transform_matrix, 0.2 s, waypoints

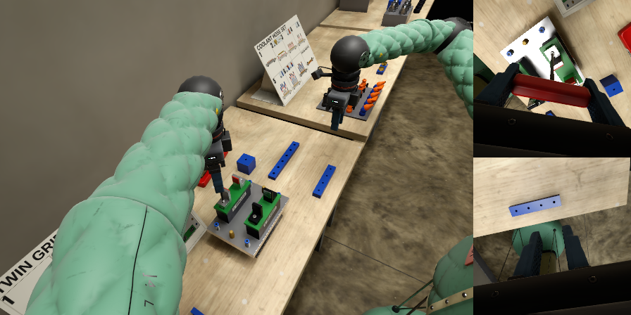R 524 -270 219, -1 1 -100, -1 -100 -1, 28. L 700 93 261, 1 1 -100, 68 -73 0, 83. Base. Camera 376 408 738, 45 -56 -70, -83 -54 -11
right matrix: 1.000 -0.014 -0.010 0.524 -0.014 -1.000 0.008 -0.270 -0.010 -0.008 -1.000 0.219; gripper: 0.028
left matrix: 0.732 0.681 0.009 0.700 0.681 -0.732 0.009 0.093 0.012 0.000 -1.000 0.261; gripper: 0.083
base: 0.000 0.000 0.000

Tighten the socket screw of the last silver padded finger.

right matrix: 1.000 -0.016 -0.007 0.523 -0.016 -1.000 -0.001 -0.271 -0.007 0.001 -1.000 0.219
left matrix: 0.959 0.283 0.005 0.700 0.283 -0.959 -0.001 0.092 0.004 0.002 -1.000 0.260; gripper: 0.060
